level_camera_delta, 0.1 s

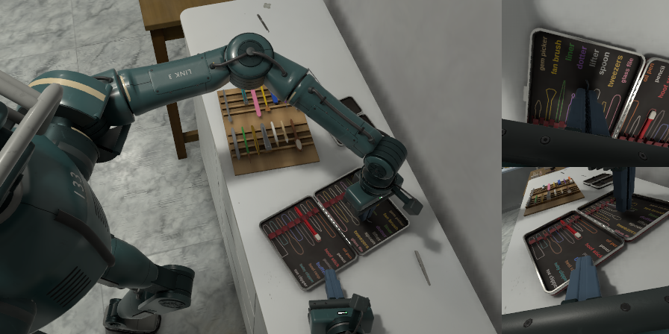R 167 929 322, -4 39 92, 100 -1 5, 0. L 253 928 464, 3 100 -3, -85 0 -53, 4. Base. Camera 1747, 1 85 53, 100 -1 0

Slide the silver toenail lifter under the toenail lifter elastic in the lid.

R500506499498500500501 L500501501500500500496 B500500500
